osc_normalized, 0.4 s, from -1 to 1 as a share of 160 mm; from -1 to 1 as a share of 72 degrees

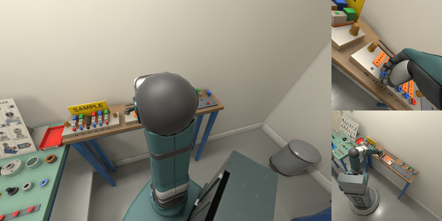R 425 -227 52, 0 0 -100, 83 -56 0, 11, tips 15 33 124, 24 59 126, 6 60 125. Base. Head -53 44. Camera -10 107 600, 43 -57 -69, -80 -60 0

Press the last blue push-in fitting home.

[0.000, 0.000, 0.000, 0.000, 0.000, 0.000, 1.00, 0.006, 0.012, -0.004, -0.002, -0.012, -0.002, 0.000, -0.004, -0.004, 0.000, 0.000, 0.000, 0.000, 0.000]
